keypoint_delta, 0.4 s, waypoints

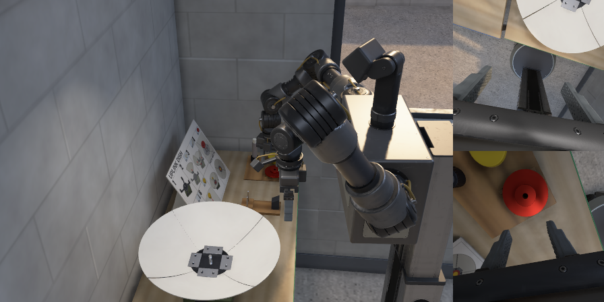R 143 1254 1865, 0 100 0, 90 0 -44, 56. L 132 881 1113, 0 100 0, 6 0 100, 110. Base. Camera 1351, -2 54 84, 100 3 0

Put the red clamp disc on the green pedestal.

R516532540499500501499500501 L500500500 B500500500
